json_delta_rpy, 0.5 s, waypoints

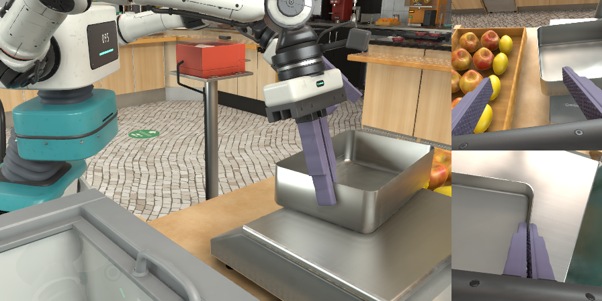R 609 -490 149, 25 -19 -95, -60 -80 0, 3. L 672 -201 218, 68 -44 -59, -54 -84 0, 106. Camera 508 -1067 410, -7 94 -33, 100 7 0

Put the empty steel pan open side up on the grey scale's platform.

{"right": {"position": {"x": -8.2, "y": -54.8, "z": -2.0}, "rotation": {"roll": 0.0, "pitch": 0.0, "yaw": -7.6}, "grip": 0.00}, "left": {"position": {"x": -14.7, "y": 8.9, "z": 30.0}, "rotation": {"roll": 0.3, "pitch": 0.0, "yaw": -0.4}, "grip": 1.00}}
